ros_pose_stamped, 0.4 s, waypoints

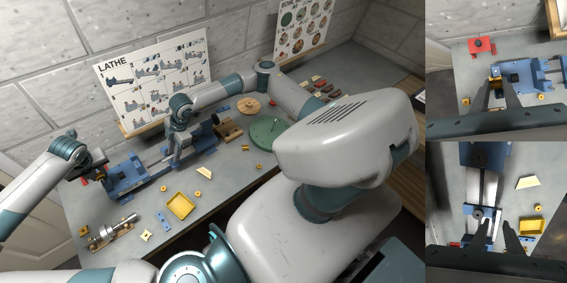R 535 71 139, 0 26 -96, -100 -1 0, 36. L 589 350 180, 26 -1 -97, 0 -100 1, 31. Base. Camera 49 220 926, 47 -34 -82, -57 -82 1
right_pose: {position: {x: 0.5347, y: 0.0714, z: 0.1394}, orientation: {x: -0.703, y: 0.699, z: 0.095, w: 0.093}}
right_gripper: {position: 0.0356}
left_pose: {position: {x: 0.5889, y: 0.3504, z: 0.1799}, orientation: {x: 0.991, y: 0.000, z: 0.131, w: 0.004}}
left_gripper: {position: 0.0305}
base: {forward: 0.0000, left: 0.0000, turn_left: 0.000}

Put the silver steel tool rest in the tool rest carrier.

right_pose: {position: {x: 0.5318, y: 0.0672, z: 0.1594}, orientation: {x: -0.703, y: 0.699, z: 0.094, w: 0.091}}
right_gripper: {position: 0.0398}
left_pose: {position: {x: 0.5886, y: 0.3503, z: 0.1795}, orientation: {x: 0.991, y: 0.005, z: 0.132, w: 0.003}}
left_gripper: {position: 0.0000}
